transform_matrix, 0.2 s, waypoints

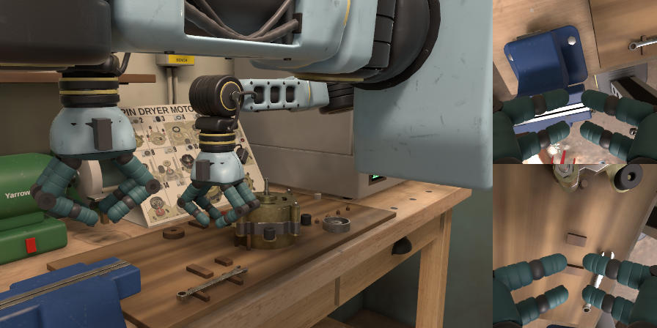R 378 86 80, 0 0 -100, -97 -24 0, 13, tips 19 -14 109, 19 15 109, -19 15 109, -19 -14 109. L 305 338 163, 0 0 -100, -25 -97 0, 10, tips 19 13 109, 19 -13 109, -19 -13 109, -19 13 109. Base. Camera -135 573 318, 67 -72 -18, -74 -68 0
right matrix: 0.242 -0.970 -0.003 0.378 -0.970 -0.242 0.005 0.086 -0.005 0.002 -1.000 0.080; gripper: 0.013; thumb: 0.019 -0.014 0.109; index: 0.019 0.015 0.109; middle: -0.019 0.015 0.109; ring: -0.019 -0.014 0.109
left matrix: 0.967 -0.255 0.002 0.305 -0.255 -0.967 -0.005 0.338 0.003 0.004 -1.000 0.163; gripper: 0.010; thumb: 0.019 0.013 0.109; index: 0.019 -0.013 0.109; middle: -0.019 -0.013 0.109; ring: -0.019 0.013 0.109
base: 0.000 0.000 0.000

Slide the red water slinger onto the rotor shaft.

right matrix: 0.423 -0.906 -0.005 0.418 -0.906 -0.423 0.003 0.041 -0.005 0.003 -1.000 0.100
left matrix: 0.970 -0.243 -0.002 0.304 -0.243 -0.970 -0.007 0.338 0.000 0.007 -1.000 0.163; index: 0.019 -0.013 0.110; middle: -0.019 -0.012 0.108
